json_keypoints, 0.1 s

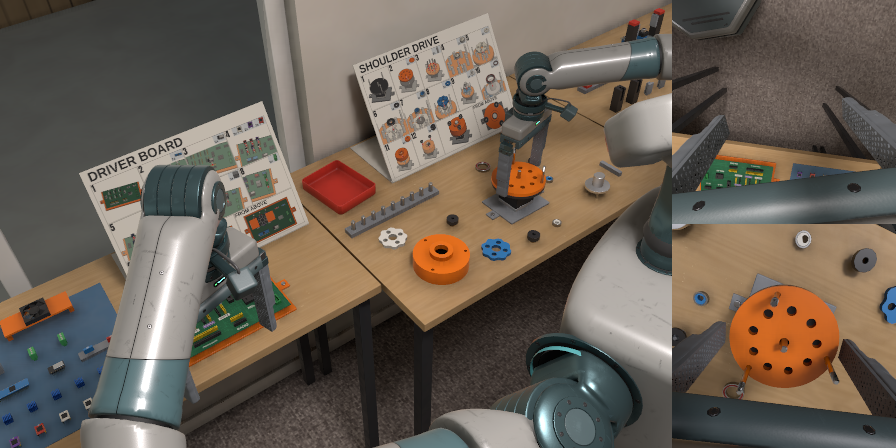R 468 -498 86, 2 -1 -100, 6 100 -1, 128. L 447 364 358, 0 0 -100, 0 100 0, 128. Base. Camera -40 654 1046, 51 -54 -66, -77 -63 -8
{"right": {"points": [465.6, -496.2, 205.6, 463.1, -571.4, 86.4, 472.3, -423.7, 84.9]}, "left": {"points": [447.1, 363.4, 478.0, 446.7, 437.6, 358.1, 446.9, 289.6, 358.0]}, "base": [0.0, 0.0, 0.000]}

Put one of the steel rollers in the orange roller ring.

{"right": {"points": [467.0, -495.3, 241.6, 464.5, -570.5, 122.3, 473.7, -422.8, 120.8]}, "left": {"points": [447.1, 363.6, 478.0, 446.9, 437.7, 358.0, 447.0, 289.7, 357.9]}}
